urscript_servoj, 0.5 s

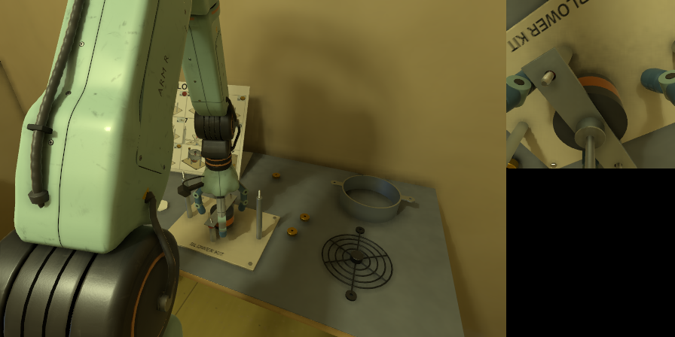R joints -14 25 125 -4 23 -12, 362 99 44, 0 0 -100, 87 50 0, 99, tips 0 -58 147, 50 29 147, -50 29 147. Torso joints 280. Base. Camera -113 -190 526, 78 34 -53, 39 -92 0
servoj([-0.2499, 0.4394, 2.1850, -0.0723, 0.3932, -0.2100])
rq_move(77)
set_thumb([0.000, -0.058, 0.147])
set_index([0.050, 0.029, 0.147])
set_middle([-0.050, 0.029, 0.147])
set_torso([0.280])
set_base([0.000, 0.000, 0.0000])

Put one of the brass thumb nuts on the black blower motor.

servoj([-0.2512, 0.3616, 2.1765, -0.0550, 0.4871, -0.2265])
rq_move(74)
set_index([0.051, 0.029, 0.147])
set_middle([-0.051, 0.029, 0.147])
